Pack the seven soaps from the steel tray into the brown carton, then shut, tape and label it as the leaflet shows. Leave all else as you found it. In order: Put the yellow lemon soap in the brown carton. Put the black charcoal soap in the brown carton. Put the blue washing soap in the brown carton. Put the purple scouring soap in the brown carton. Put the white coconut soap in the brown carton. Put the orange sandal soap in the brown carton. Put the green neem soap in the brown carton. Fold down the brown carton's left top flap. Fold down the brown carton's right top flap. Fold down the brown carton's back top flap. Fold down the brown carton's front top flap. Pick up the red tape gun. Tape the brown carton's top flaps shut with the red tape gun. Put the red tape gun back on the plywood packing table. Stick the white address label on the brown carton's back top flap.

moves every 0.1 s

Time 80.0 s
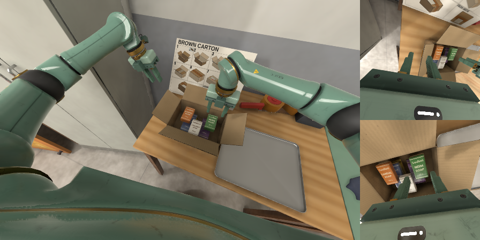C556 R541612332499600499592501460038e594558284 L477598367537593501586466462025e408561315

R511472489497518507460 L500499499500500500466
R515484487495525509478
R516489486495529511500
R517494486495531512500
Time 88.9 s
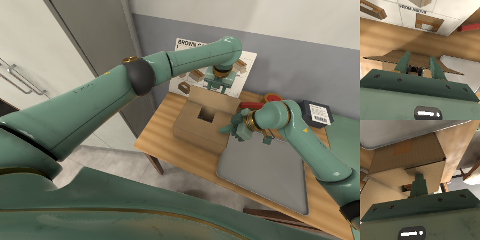C556 R545623314451584523459501409000e610593243 L544609356507599515592499460050e473555318

L484492466483500508500
L484500466483500508500
L485510468482501508500
L487520473484501508500
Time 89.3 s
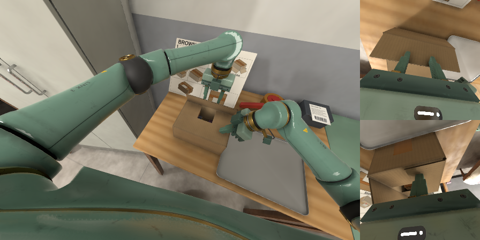C556 R545623314451584523459501409000e610593243 L537608342496600492592500460050e472555318

L490527479489500506500
L493530486
L496528492
L498523497
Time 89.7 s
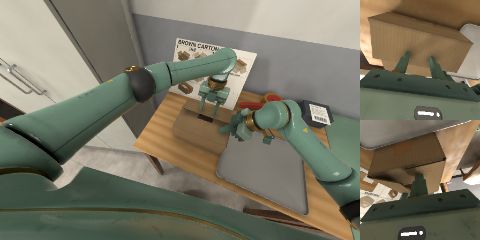C556 R545623314451584523459501409000e610593244 L535619336491598482592501460050e473561316

L499514500501500500500
hold
hold
hold
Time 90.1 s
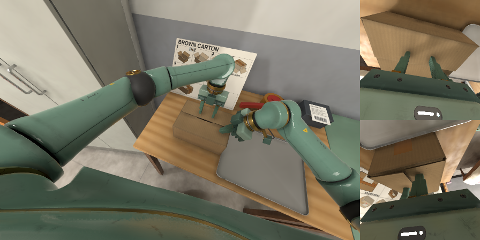C556 R545623314451584523459501409000e610593244 L534622335491598482592501460050e473563316

R501487497 L500487503
R502474496 L501473504
R503466495 L503467503
R505465494 L503467502501499500500e501477505
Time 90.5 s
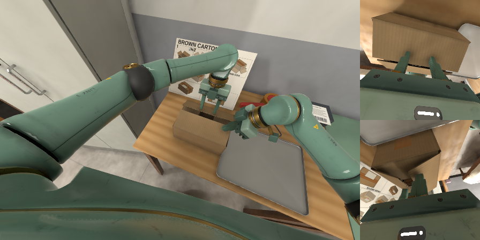C556 R546614313451584523459501409000e612589245 L535614336491598482592501460050e473558317

R517464491501497498500 L498463503503491501500
R530466488502494496540 L491459504505481502540
R542479490501494496540 L486462504505473501540
R550494494500497497540 L485469503504469500535
